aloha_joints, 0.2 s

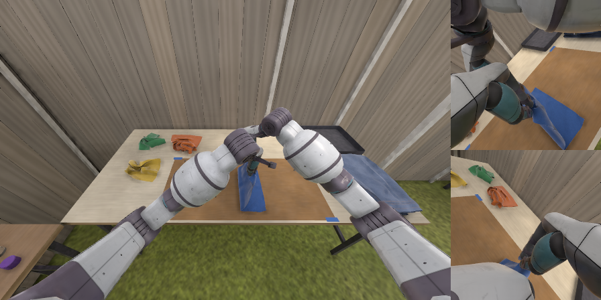R joints 49 34 -38 108 42 -81 20, 693 -116 1040, 1 1 -100, 91 42 1, 0, tips 19 44 154, 26 60 154, 6 61 153. L joints 46 13 -50 119 20 -99 36, 552 -116 1042, 1 0 -100, -91 42 -1, 0, tips 21 -44 154, 31 -62 155, 6 -60 153. Torso joints 562. Base. Head 0 42. Camera 120 0 1550, 74 0 -67, 0 -100 0
[0.802, 0.226, -0.866, 2.083, 0.349, -1.722, 0.628, 0.00, 0.021, -0.044, 0.154, 0.031, -0.062, 0.155, 0.006, -0.060, 0.153, 0.855, 0.599, -0.658, 1.892, 0.731, -1.407, 0.350, 0.00, 0.019, 0.044, 0.154, 0.026, 0.060, 0.154, 0.006, 0.061, 0.153, 0.562, 0.000, 0.000, 0.000, -0.001, 0.732]

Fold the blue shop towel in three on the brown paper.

[0.792, 0.213, -0.886, 2.059, 0.326, -1.700, 0.632, 0.00, 0.024, -0.074, 0.142, 0.029, -0.043, 0.146, 0.006, -0.054, 0.150, 0.835, 0.615, -0.651, 1.885, 0.735, -1.381, 0.333, 0.00, 0.025, 0.074, 0.143, 0.029, 0.043, 0.147, 0.007, 0.055, 0.150, 0.562, 0.000, 0.000, 0.000, -0.001, 0.731]
